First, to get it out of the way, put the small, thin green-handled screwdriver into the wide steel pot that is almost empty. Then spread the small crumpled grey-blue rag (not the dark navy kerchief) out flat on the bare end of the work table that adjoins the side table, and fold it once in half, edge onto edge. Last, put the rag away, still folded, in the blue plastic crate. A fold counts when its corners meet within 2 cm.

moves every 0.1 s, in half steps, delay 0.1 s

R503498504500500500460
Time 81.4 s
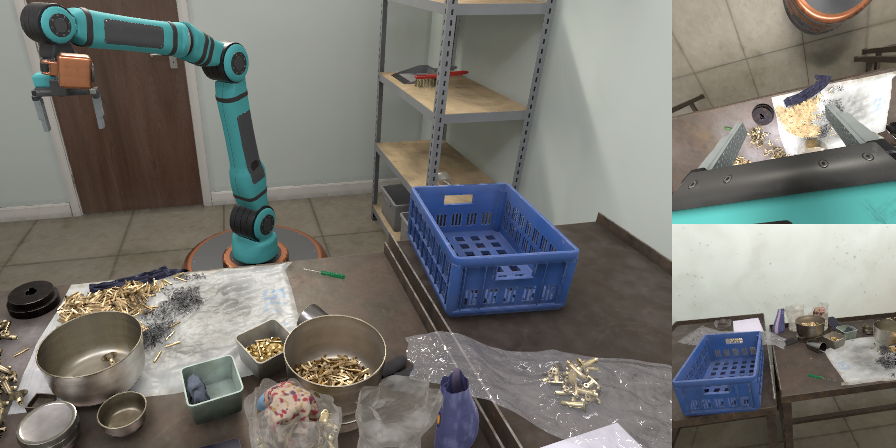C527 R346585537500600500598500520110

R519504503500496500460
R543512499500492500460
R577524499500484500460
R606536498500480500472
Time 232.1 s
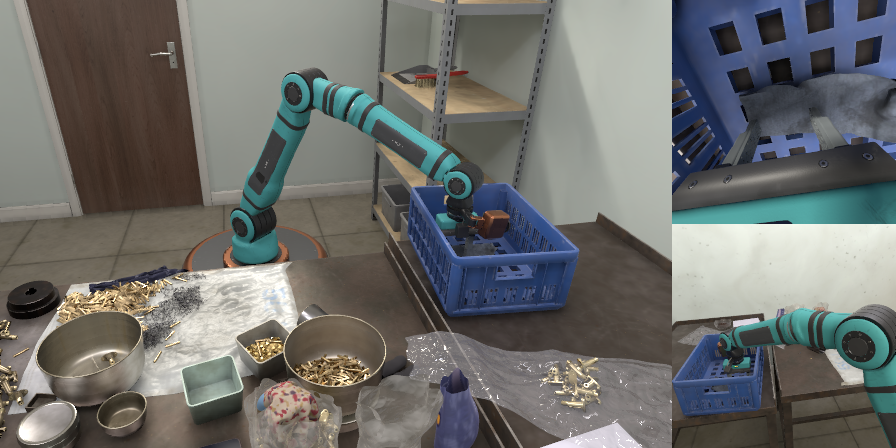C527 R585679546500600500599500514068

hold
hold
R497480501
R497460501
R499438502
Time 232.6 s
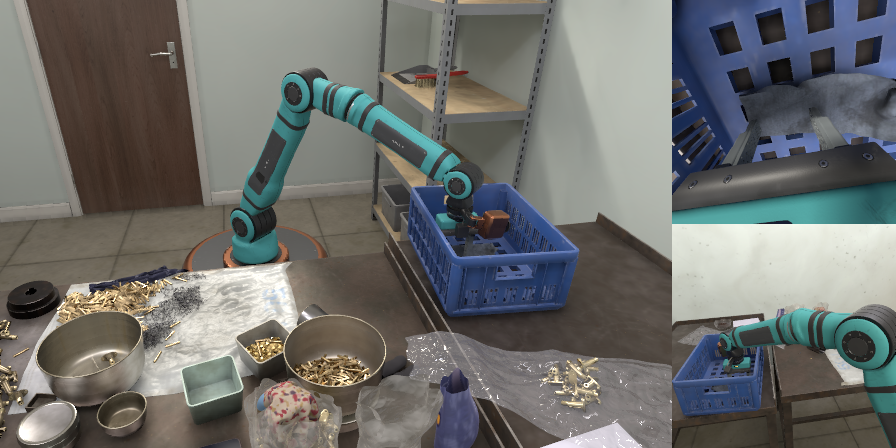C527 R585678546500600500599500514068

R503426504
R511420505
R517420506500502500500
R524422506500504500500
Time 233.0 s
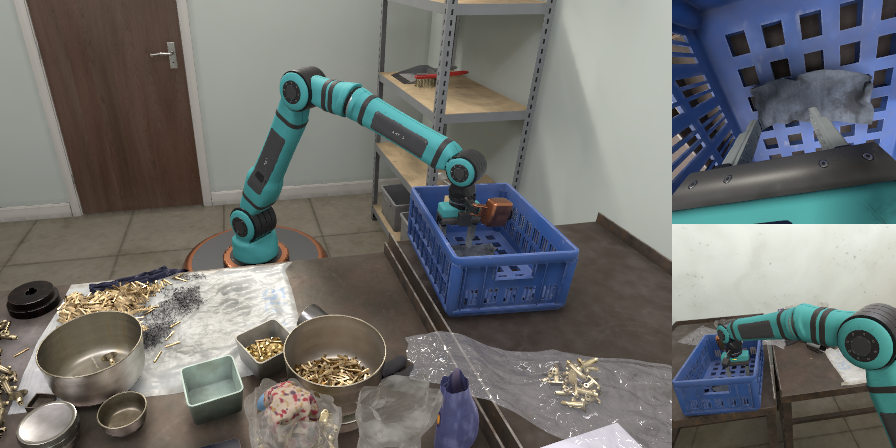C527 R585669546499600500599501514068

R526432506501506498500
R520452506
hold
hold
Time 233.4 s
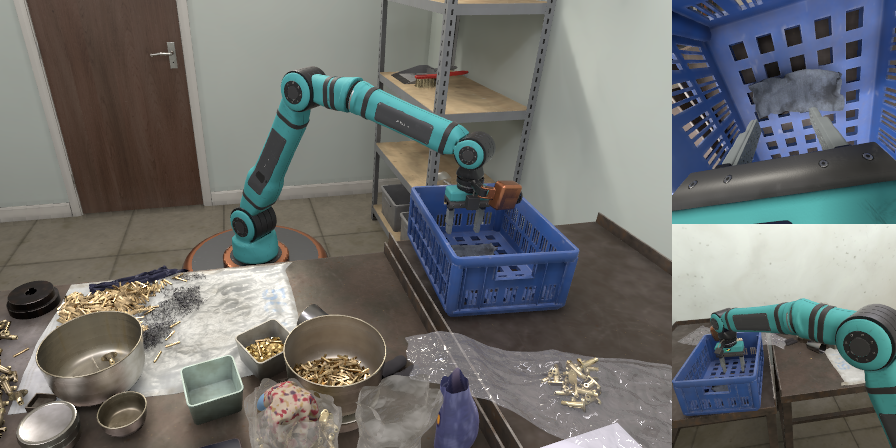C527 R590657547500600500599500512068

hold
hold
R497524501499476502460
R494550499498456504460
R494570499497446505460
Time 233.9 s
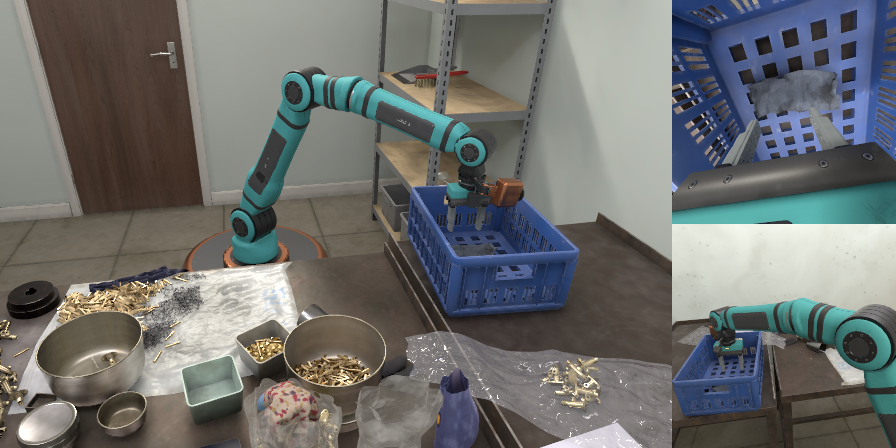C527 R590659547500600500599500517056

R494574499498454504462
R496570500499470502500
R496566500
R496560500
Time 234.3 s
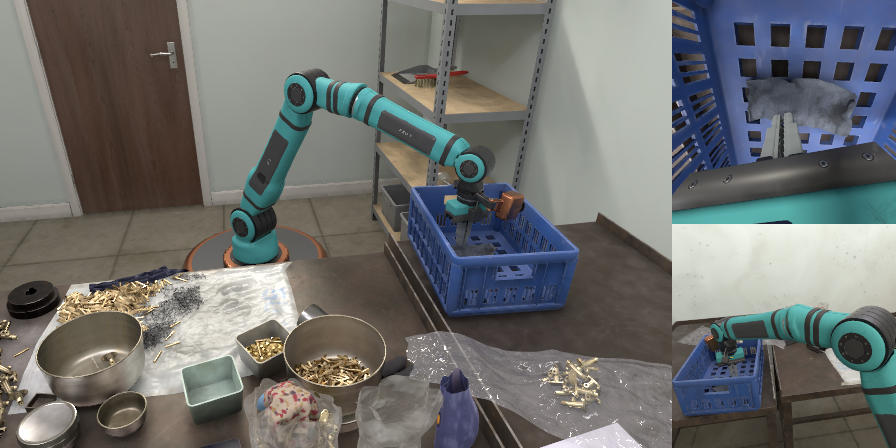C527 R590671547497600499591503540004

R497552501
R497534501
R499518502
hold
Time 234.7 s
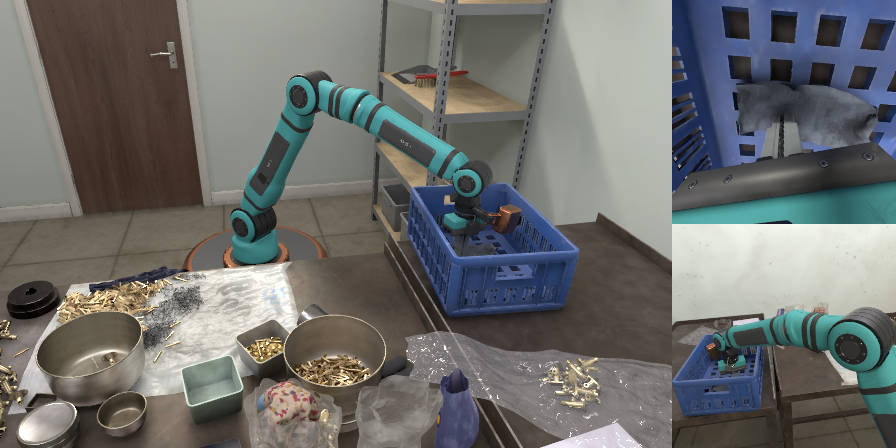C527 R589679547497600499591503541004

hold
hold
R474502489501500498540
R455502479502500496540
R454502481502500496540
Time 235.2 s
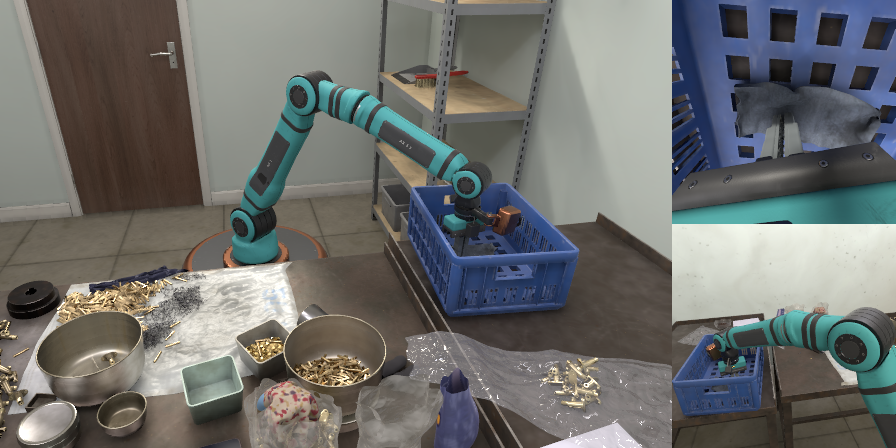C527 R589679546498600499591502541013

R470502489501500498529
hold
hold
hold
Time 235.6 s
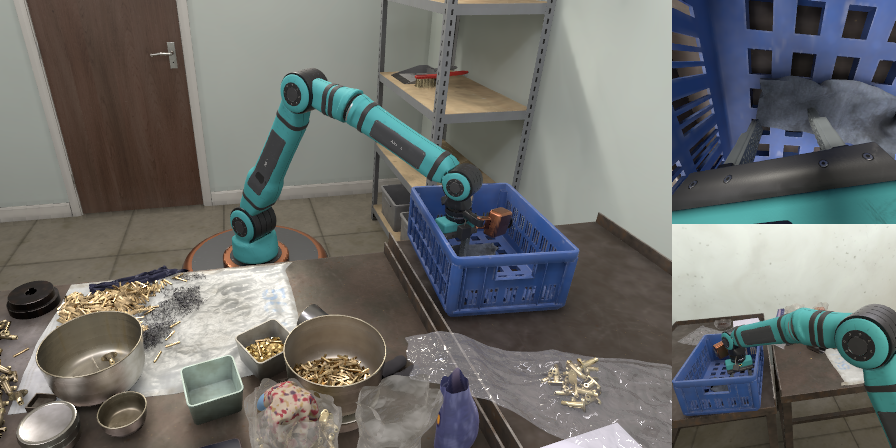C527 R583679544500600500591500541064

hold
R497500501
hold
hold
hold
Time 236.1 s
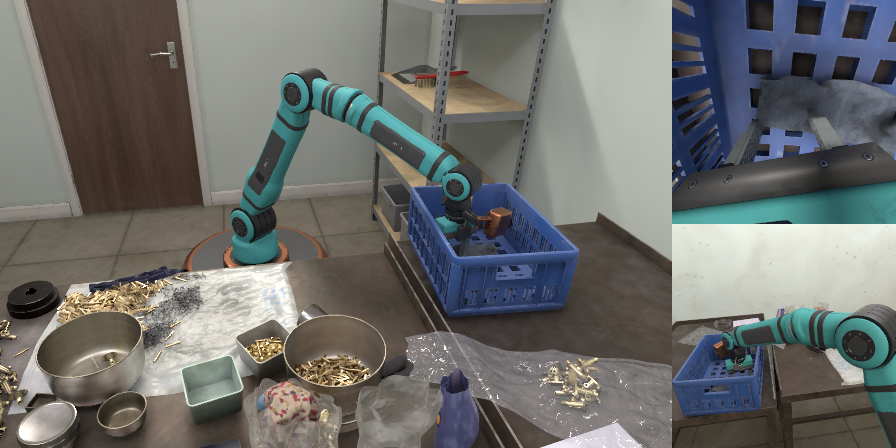C527 R583679544500600500591500541064

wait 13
R497476501
R499450502
R506428501500508500500
R516422504500518500500
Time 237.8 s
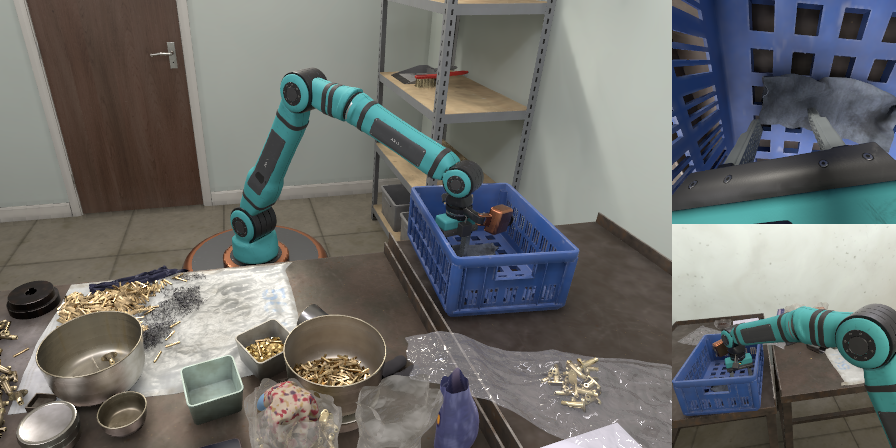C527 R584674544499600500591501541064

R534432504500544500500
R552446504500570500500
R567456505500590500500
R574462504498598499500
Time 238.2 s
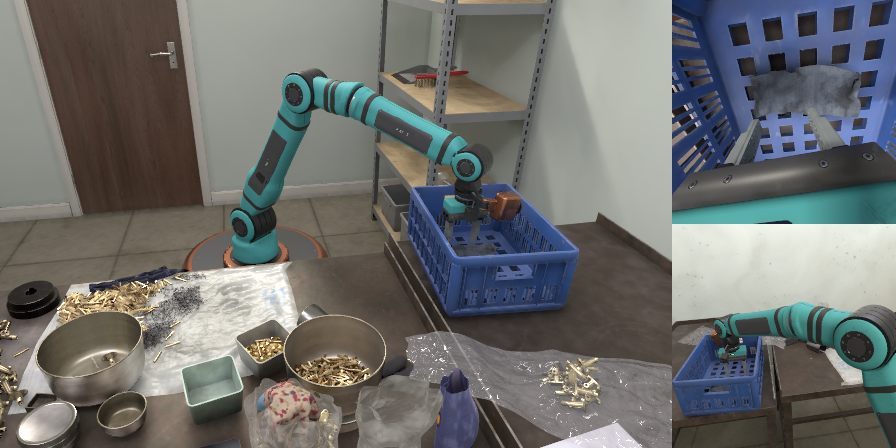C527 R591664544500600500600500510064

R569464506498592499500
R560470506498578499500
R538478504500552500500
hold
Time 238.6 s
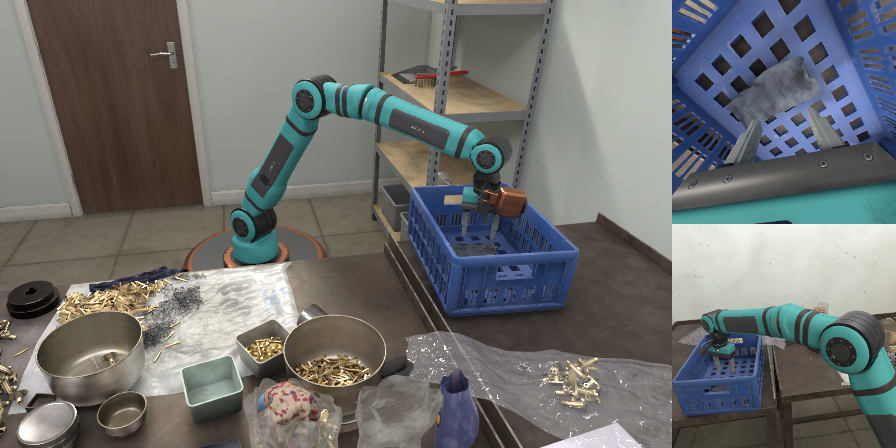C527 R601660544500600500594500467064

hold
hold
hold
hold
R504520509499494497460
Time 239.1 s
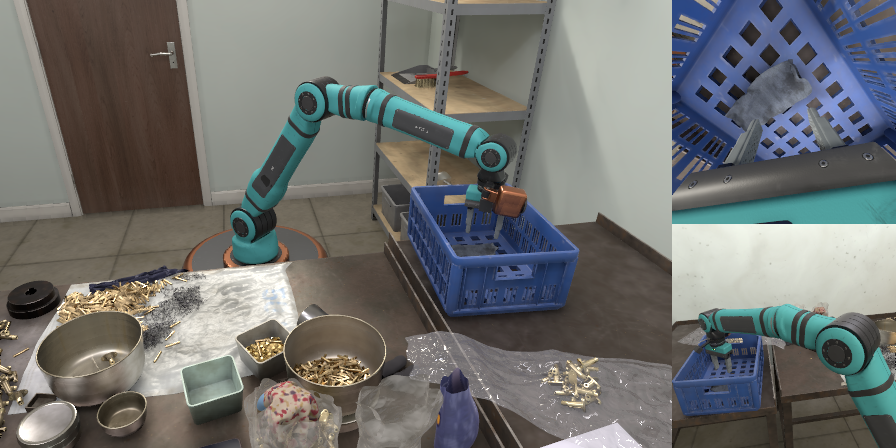C527 R602659545500600500592500460064

R511542514498490495460
R513560518498488495460
R511564514497490496477
R504562509499494497500
